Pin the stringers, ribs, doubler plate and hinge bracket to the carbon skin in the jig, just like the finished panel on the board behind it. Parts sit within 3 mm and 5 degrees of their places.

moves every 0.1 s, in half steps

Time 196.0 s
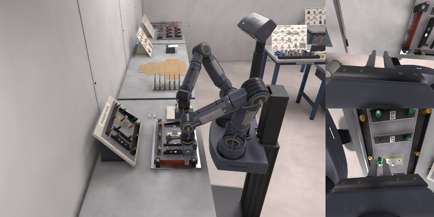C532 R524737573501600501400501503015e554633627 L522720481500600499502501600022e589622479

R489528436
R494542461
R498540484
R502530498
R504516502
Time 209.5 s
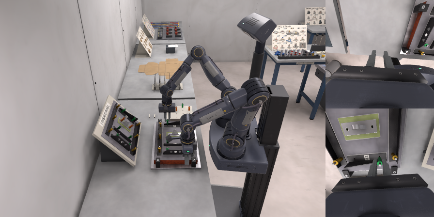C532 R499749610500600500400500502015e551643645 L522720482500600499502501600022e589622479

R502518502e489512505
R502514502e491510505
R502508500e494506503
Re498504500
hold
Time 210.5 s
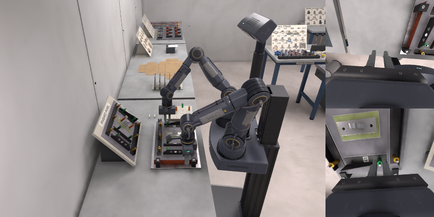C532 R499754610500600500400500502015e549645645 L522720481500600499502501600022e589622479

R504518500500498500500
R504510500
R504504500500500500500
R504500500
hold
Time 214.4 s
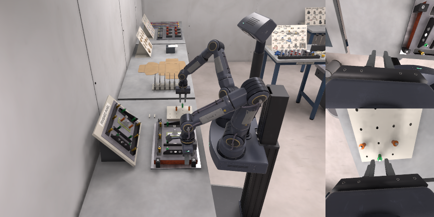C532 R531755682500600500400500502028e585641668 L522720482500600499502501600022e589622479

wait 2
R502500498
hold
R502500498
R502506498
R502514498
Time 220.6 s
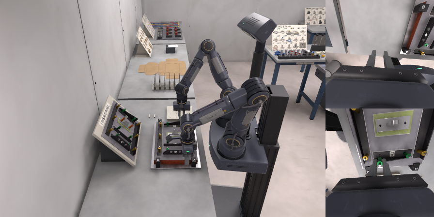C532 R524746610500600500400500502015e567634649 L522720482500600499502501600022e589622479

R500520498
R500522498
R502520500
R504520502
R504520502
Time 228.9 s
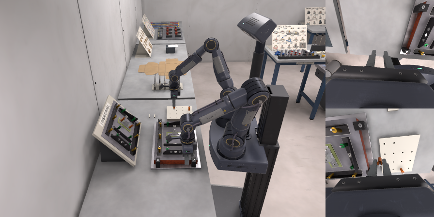C532 R513739643500600500502500600015e573631648 L522720482500600499502501600022e589622479

R479492391e464504478
R479492391
R479494385
R479494385
R481494389
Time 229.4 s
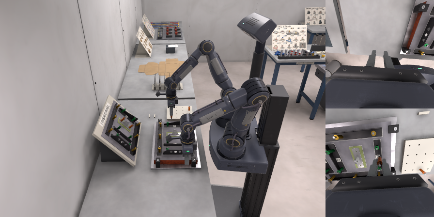C532 R506737610501600500502500600015e562632639 L522720482500600499502501600022e589622479

R482496393
R483502403
R488522430
R493540457
R498542482
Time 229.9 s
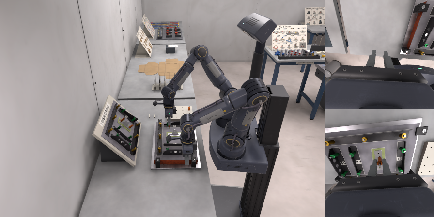C532 R502741588501600500502500600015e551636628 L522720481500600499502501600022e589622479

R500532496
R502516500
hold
hold
hold
R504508502
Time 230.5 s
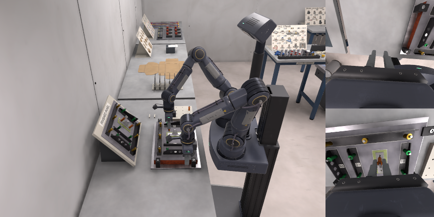C532 R502746587500600500502500600015e548638627 L522720481500600500502500600022e589622479

R504518502
R504522502
R502520500
R502522500
R502522500e486514502
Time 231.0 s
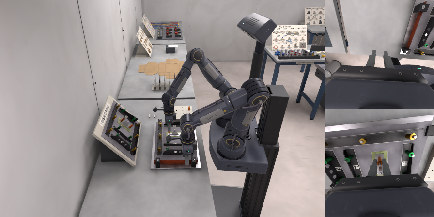C532 R502751587500600500502500600015e545640626 L522720481500600499502501600022e589622479

R502522500
R502522500
R502518502
hold
R504504502
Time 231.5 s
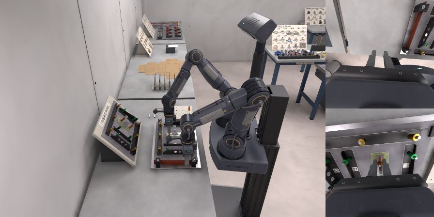C532 R502754587500600500502500600015e544641626 L522720481500600499502500600022e589622479

R504500502
hold
hold
R504498502500500500514
R502498502500500500509
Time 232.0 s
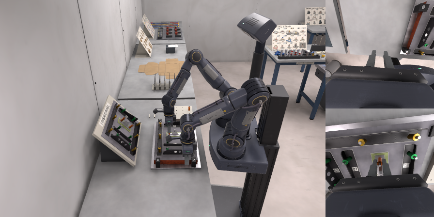C532 R502754587500600500502500600015e544641626 L522720481500600500502500600022e589622479

hold
hold
hold
R502500500
R502496500
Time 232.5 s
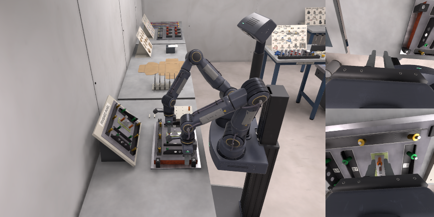C532 R502754587500600500502500600024e544641626 L522720481500600500502500600022e589622479

R502480500
R504464502
R507458507
R512462520500500500504
R523478547
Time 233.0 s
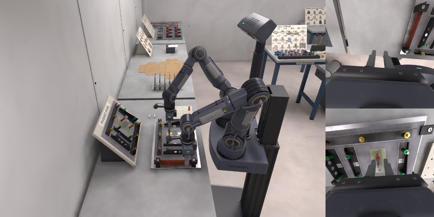C532 R503746589500600500502500600024e549637628 L522720481500600500502500600022e589622479

R536496575
R546504592
R551506597
R553506601
R552506603
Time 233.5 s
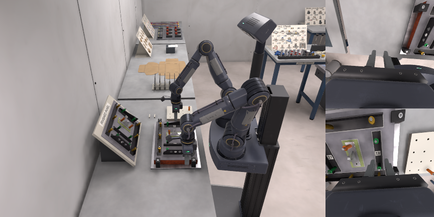C532 R516747615500600499502501600028e562632640 L522720481500600500502500600022e589622479

R552504603
R550504603
R554506605
R556508607
R554506603
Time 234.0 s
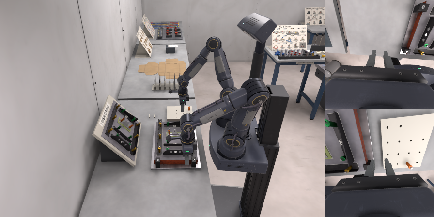C532 R529748643500600499502501600028e578630649 L522720482500600500502500600022e589622479

R555504601
R556504603
R553506599
R544512586
R532516568
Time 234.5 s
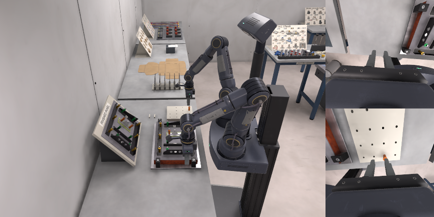C532 R541750666500600499502501600028e588630654 L522720482500600499502501600022e589622479

R520522539
R510524517e494514519
R505516505
hold
hold
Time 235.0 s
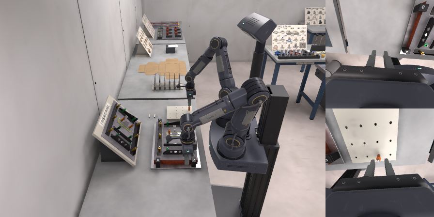C532 R543755672500600500502500600028e587632657 L522720482500600499502501600022e589622479

hold
hold
R502500500
R502504498
R503510494
R503518494
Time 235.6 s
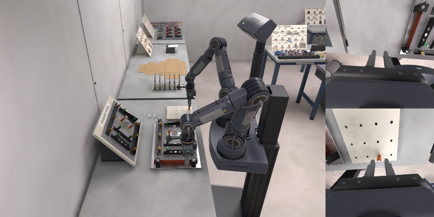C532 R543757671500600500502500600028e586633658 L522720482500600499502501600022e589622479

R502524496
R502526498
R500522498502500500500
R500514498
hold
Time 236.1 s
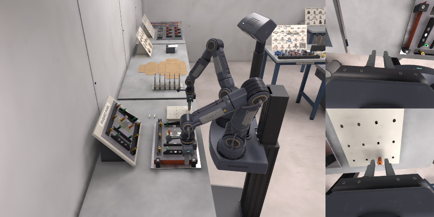C532 R543762671500600500502500600028e582636660 L522720482500600499502501600022e589622479

hold
R502498500500500500472
hold
hold
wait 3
R502498498
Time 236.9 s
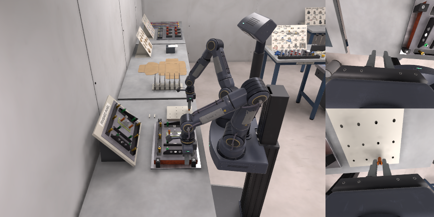C532 R543762671500600500502500600015e582636660 L522720482500600499502501600022e589622479

R504488498
R504476498
R502464500
R500456500
R500444500
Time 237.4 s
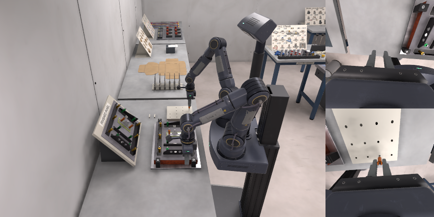C532 R544755671500600500502500600015e586632657 L522720482500600499502501600022e589622479

R500440498
R500450496
R502468498
R502484498
hold
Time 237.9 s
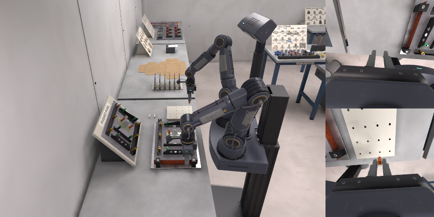C532 R543745671500600501502499600015e593628651 L522720482500600499502501600022e589622479

hold
R502500500
R502496500
R500484496
R498472486
R489472458
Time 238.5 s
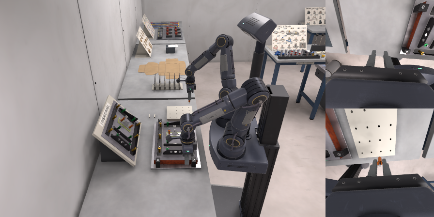C532 R543741668500600500502500600015e594626650 L522720482500600499502501600022e589622479

R480480431
R474488410
R472492396
R472494394
R470496392
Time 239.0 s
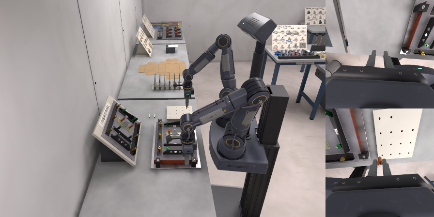C532 R535738643500600501502499600015e592625646 L522720482500600499502501600022e589622479

R469496390
R471494388
R473492388
R475490388e447510490
R473492390
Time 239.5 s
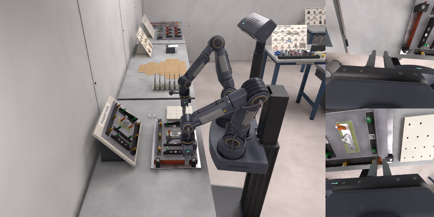C532 R528737613501600501502499600015e580626644 L522720482500600499502501600022e589622479

R471494390
R472496394
R475502402
R483522425
R490540450
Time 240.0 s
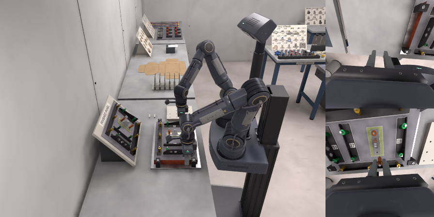C532 R521740588501600501502499600015e562630634 L522720481500600499502501600022e589622479

R497540477
R501532492
R502518500
hold
hold
hold
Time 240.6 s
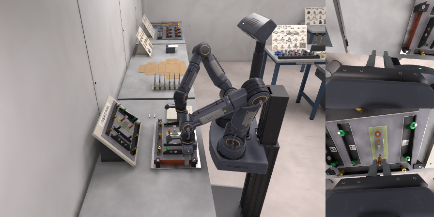C532 R521745586500600500502500600015e556633631 L522720481500600499502501600022e589622479

R504510502498500500500
R505520505
R504522504
R502520502
R500522502
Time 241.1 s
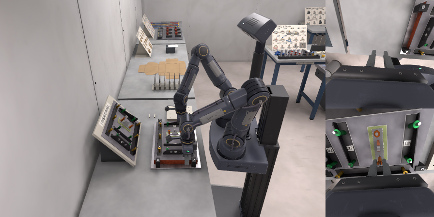C532 R521750587501600500502500600015e553635631 L522720481500600499502501600022e589622479

R500524502
R500522502
R502520500
R502516500
hold
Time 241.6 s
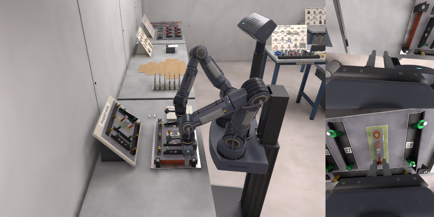C532 R521754586500600500502500600015e550637629 L522720481500600499502501600022e589622479

R504506502
R504502502
R504500502
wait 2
R504500502500500500515
R502500502500500500509
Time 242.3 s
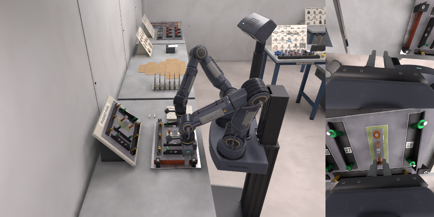C532 R521754586500600499502501600015e551637629 L522720481500600500502500600022e589622479

hold
hold
R502500502
hold
R502492500
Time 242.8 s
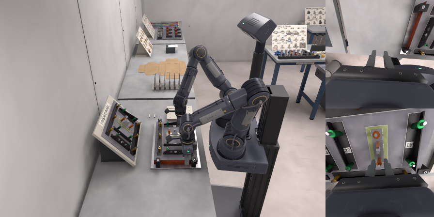C532 R521754587501600499502501600024e551637629 L522720481500600499502501600022e589622479

R502478500
R500460500
R500444500
R497428494e536478516
R493414487e541478513
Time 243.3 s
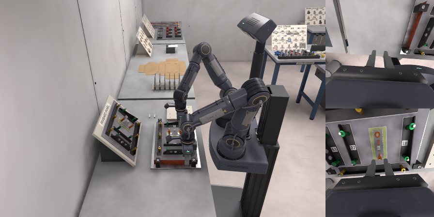C532 R520742586500600499502501600024e558632632 L522720481500600500502500600022e589622479

R488406482500500500540e538480504
R485410474500500500540e525484497
R479414469500500500540e513490491
R479426469502500500540e503494488
R483440474500500500540
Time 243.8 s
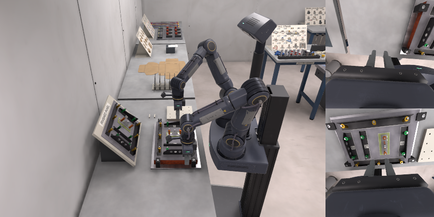C532 R515719579500600500502500600036e564628632 L522720481500600499502501600022e589622479

R490462483500500500540
R495480491500500500540
R500492498500500500540
R502498500500500500540
R502500500500500500540
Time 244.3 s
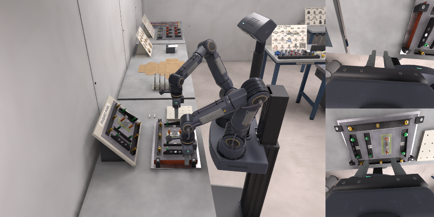C532 R513714577500600500502500600073e564628630 L522720481500600499502501600022e589622479

R502500500500500500537
hold
hold
hold
hold
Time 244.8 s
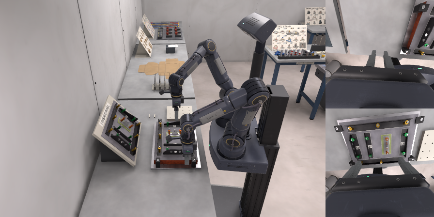C532 R513714577500600500502500600110e563628630 L522720481500600500502500600022e589622479

hold
hold
hold
hold
hold
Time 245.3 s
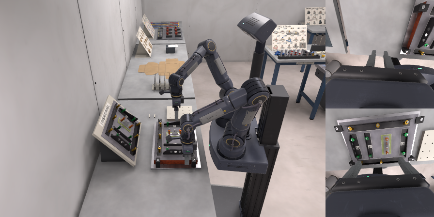C532 R513714577500600500502500600110e563628630 L522720481500600499502500600022e589622479

done
